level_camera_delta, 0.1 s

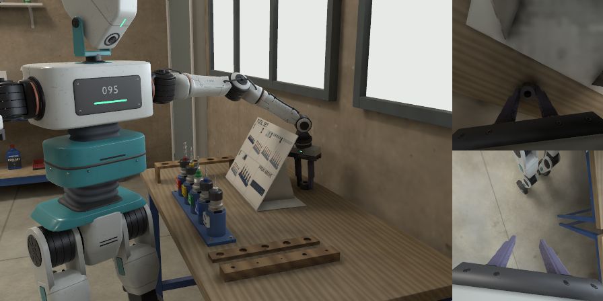R -473 287 770, 0 100 0, 100 0 -7, 64. L 316 561 1697, 9 99 11, -77 0 64, 41. Base. Camera 580, 0 24 97, 100 1 0

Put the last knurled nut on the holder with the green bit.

L500477500500499500490 B500500500
